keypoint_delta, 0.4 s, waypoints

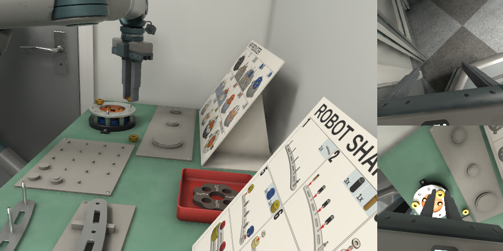R -152 284 988, 0 100 0, 76 0 -65, 25. L -389 920 1063, 44 89 -12, -25 -1 -97, 128. Camera 1218, 3 35 94, 100 -8 0

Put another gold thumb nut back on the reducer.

R500508500518500483481500515 L500500500500500500500500500
